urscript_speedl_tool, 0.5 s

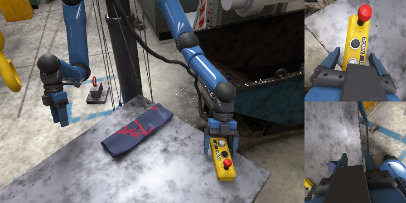R -399 644 627, 1 92 -40, -74 27 62, 52. L 206 742 527, -9 84 -54, -100 -7 4, 91. Camera 1623, -4 67 74, 100 6 0

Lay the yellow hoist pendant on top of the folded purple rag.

speedl(in_tool([0.000, 0.000, 0.000, 0.00, 0.00, 0.00]), a=5) # right
rq_move(114) # right
speedl(in_tool([0.000, -0.001, 0.000, 0.00, 0.00, 0.00]), a=5) # left
rq_move(60) # left
